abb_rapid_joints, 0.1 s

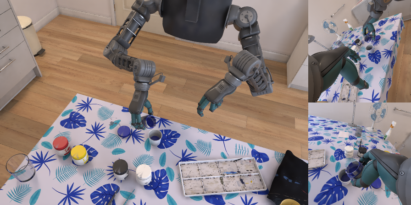R joints 53 20 -47 95 27 -83 71, 638 -36 113, 9 36 -93, 96 -26 -1, 52, tips 16 12 124, 25 79 125, 6 80 125, -10 43 56. L joints 42 29 -14 112 54 -102 -4, 539 200 192, 1 1 -100, -77 64 0, 80, tips 15 1 124, 24 -94 126, 6 -94 125, -10 -40 66. Torso joints 204. Base. Camera 1212 184 919, -64 -21 -74, -34 94 2
T_ROB_R: MoveAbsJ [52.5,19.6,-47.4,95.0,26.6,-83.3,71.1], vmax, fine, tool0;
T_ROB_R: g_MoveTo 52.1;
T_ROB_R: Set_thumb [15.6,12.3,124.5];
T_ROB_R: Set_index [25.1,78.5,125.4];
T_ROB_R: Set_middle [6.3,80.1,125.2];
T_ROB_R: Set_ring [-10.4,42.9,56.0];
T_ROB_L: MoveAbsJ [41.7,29.2,-14.4,111.8,54.1,-102.0,-3.6], vmax, fine, tool0;
T_ROB_L: g_MoveTo 80.0;
T_ROB_L: Set_thumb [15.0,0.6,124.4];
T_ROB_L: Set_index [23.9,-94.4,125.6];
T_ROB_L: Set_middle [6.1,-94.3,125.3];
T_ROB_L: Set_ring [-9.7,-39.9,65.9];
Set_torso [204.2];
Set_base [0.0,0.0,0.0];

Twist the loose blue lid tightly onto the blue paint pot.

T_ROB_R: MoveAbsJ [48.9,22.4,-44.0,98.5,28.2,-78.8,72.2], vmax, fine, tool0;
T_ROB_R: g_MoveTo 37.4;
T_ROB_R: Set_thumb [19.7,61.6,107.4];
T_ROB_R: Set_index [21.8,52.0,118.5];
T_ROB_R: Set_middle [5.5,53.6,116.9];
T_ROB_R: Set_ring [-10.4,43.0,56.0];
T_ROB_L: MoveAbsJ [41.8,29.2,-14.4,111.7,54.1,-102.0,-3.7], vmax, fine, tool0;
T_ROB_L: g_MoveTo 80.3;
T_ROB_L: Set_thumb [15.1,0.9,124.4];
T_ROB_L: Set_index [23.8,-93.5,125.5];
T_ROB_L: Set_middle [6.9,-94.6,125.3];
T_ROB_L: Set_ring [-9.7,-39.9,65.8];
